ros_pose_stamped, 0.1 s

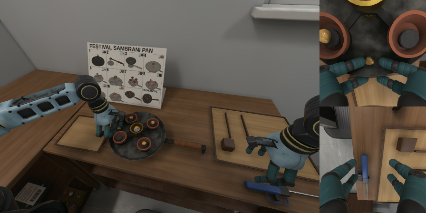R 334 -247 105, 0 0 -100, 100 4 0, 66, tips 19 -41 132, 19 41 131, -19 41 131, -19 -41 131. L 394 265 38, -1 -17 -98, -99 11 0, 22, tips 19 18 108, 19 -20 108, -19 -16 108, -19 15 108. Base. Head 12 45. Camera 132 17 493, 69 15 -71, 21 -98 0
right_pose: {position: {x: 0.3337, y: -0.2470, z: 0.1049}, orientation: {x: 0.692, y: 0.722, z: 0.001, w: 0.001}}
right_gripper: {position: 0.0655}
right_thumb: {thumb_x: 0.0186, thumb_y: -0.0406, thumb_z: 0.1315}
right_index: {index_x: 0.0186, index_y: 0.0411, index_z: 0.1307}
right_middle: {middle_x: -0.0186, middle_y: 0.0411, middle_z: 0.1312}
right_ring: {ring_x: -0.0186, ring_y: -0.0415, ring_z: 0.1311}
left_pose: {position: {x: 0.3942, y: 0.2649, z: 0.0385}, orientation: {x: 0.665, y: -0.741, z: 0.060, w: 0.063}}
left_gripper: {position: 0.0216}
left_thumb: {thumb_x: 0.0187, thumb_y: 0.0178, thumb_z: 0.1084}
left_index: {index_x: 0.0186, index_y: -0.0199, index_z: 0.1084}
left_middle: {middle_x: -0.0186, middle_y: -0.0155, middle_z: 0.1085}
left_ring: {ring_x: -0.0186, ring_y: 0.0154, ring_z: 0.1085}
base: {forward: 0.0000, left: 0.0000, turn_left: 0.000}
head: {pan: 0.210, tilt: 0.784}

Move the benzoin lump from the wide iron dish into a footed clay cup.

right_pose: {position: {x: 0.3338, y: -0.2470, z: 0.1049}, orientation: {x: 0.692, y: 0.722, z: 0.001, w: 0.001}}
right_gripper: {position: 0.0658}
right_thumb: {thumb_x: 0.0186, thumb_y: -0.0408, thumb_z: 0.1315}
right_index: {index_x: 0.0186, index_y: 0.0413, index_z: 0.1307}
right_middle: {middle_x: -0.0186, middle_y: 0.0419, middle_z: 0.1311}
right_ring: {ring_x: -0.0186, ring_y: -0.0421, ring_z: 0.1310}
left_pose: {position: {x: 0.3913, y: 0.2638, z: 0.0380}, orientation: {x: 0.665, y: -0.742, z: 0.060, w: 0.064}}
left_gripper: {position: 0.0221}
left_thumb: {thumb_x: 0.0187, thumb_y: 0.0182, thumb_z: 0.1088}
left_index: {index_x: 0.0186, index_y: -0.0206, index_z: 0.1087}
left_middle: {middle_x: -0.0186, middle_y: -0.0162, middle_z: 0.1086}
left_ring: {ring_x: -0.0186, ring_y: 0.0161, ring_z: 0.1086}
base: {forward: -0.0001, left: 0.0001, turn_left: 0.000}
